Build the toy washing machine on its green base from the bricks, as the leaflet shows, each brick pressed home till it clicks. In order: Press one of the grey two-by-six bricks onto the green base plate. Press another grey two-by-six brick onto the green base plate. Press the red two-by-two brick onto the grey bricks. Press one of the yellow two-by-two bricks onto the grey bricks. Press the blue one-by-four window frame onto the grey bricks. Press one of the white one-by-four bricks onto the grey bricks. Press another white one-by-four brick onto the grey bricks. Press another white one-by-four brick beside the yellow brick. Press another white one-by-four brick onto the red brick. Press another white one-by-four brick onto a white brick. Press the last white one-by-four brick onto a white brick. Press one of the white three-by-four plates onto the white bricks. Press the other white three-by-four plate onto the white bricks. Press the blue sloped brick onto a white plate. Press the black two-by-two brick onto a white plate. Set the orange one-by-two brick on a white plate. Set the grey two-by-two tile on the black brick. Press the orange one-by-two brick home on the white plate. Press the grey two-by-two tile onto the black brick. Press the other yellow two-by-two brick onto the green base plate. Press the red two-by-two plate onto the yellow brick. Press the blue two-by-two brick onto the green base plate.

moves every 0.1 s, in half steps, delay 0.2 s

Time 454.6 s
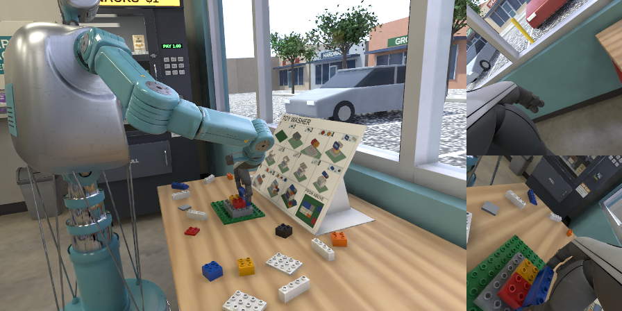C513 R503580460501600502470498595038t515510624i515582625m507545563e457507405 L420534577500600500426500433096t515512623i521394624m504394625e358542552

R498520498
hold
hold
Rt502528496i503474496
hold
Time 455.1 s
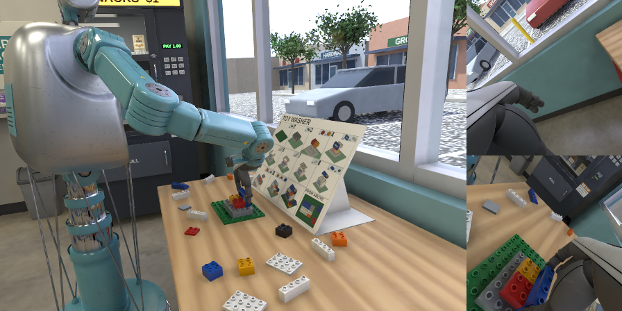C513 R503582460501600502470498595038t515510624i515582625m507545563e457508406 L420534577500600500426500433096t515512623i521394624m504394625e358542552

Rt501522497i502480497
R498514498t500508500i500493500
R498508498t499500500i499500500
R500504498t500499500i500501500
R500498500t500498500i500502500
R500496500t500498500i500502500
R500492500500502500500t500495500i500505500m500500502
R500474502500506500500t500491500i500510500m500499506
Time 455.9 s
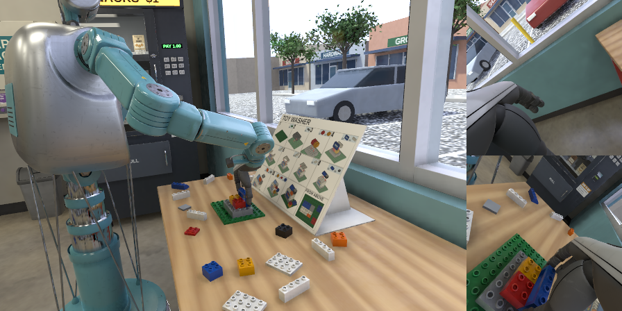C513 R503582460501600502470498595042t515507624i515584625m507545563e457508406 L420534577500600500426500433096t515512623i521394624m504394625e358542552

R503452508500512500500t500493500m500498507e501464478
R504442522500528498500i500505500m500499507
R504446538500544496500m500500505
R500460550499554494500m499501504
R497476559499558494500
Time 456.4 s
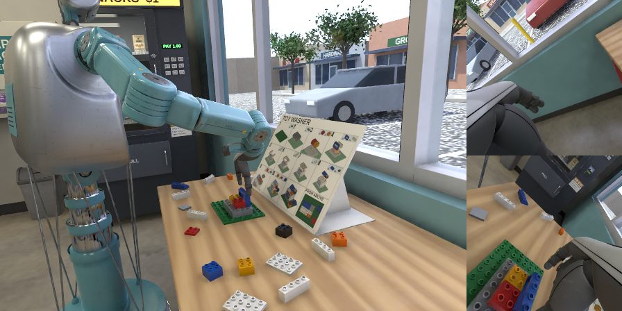C513 R504572463502600501485499599054t515499624i515594625m507543571e455499400 L420534577500600500426500433096t515512623i521394624m504394625e358542552

R493488565499558494500e500496498
R490496572500556496500m500500501e493536513
R489502578500556496500e484578532
R489506584499558494500e476610557
R492510591497560492500
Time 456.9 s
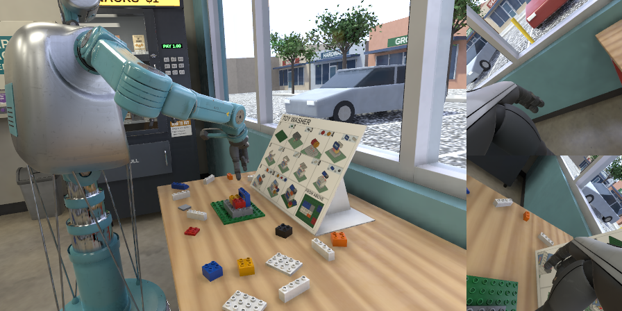C513 R503567478506600497531501595055t515499624i515594625m506544574e455499400 L420534577500600500426500433096t515512623i521394624m504394625e358542552

R497514597495560493500
R503516598495560494500
R509520596495560494500
R518526590496560496500
R526530586496558496500
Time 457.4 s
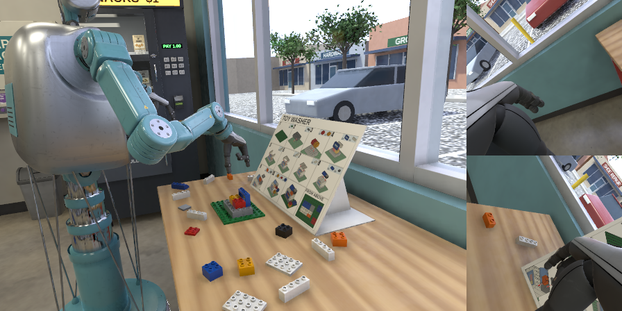C513 R501570502508599490575501566055t515499624i515594625m506544574e449529425 L420534577500600500426500433096t515512623i521394624m504394625e358542552

R535534579496558496500
R544534567494556497500
R547532555496550496500e519480615
R543530541496542498500e532468587
R537526526498534498500e535464562
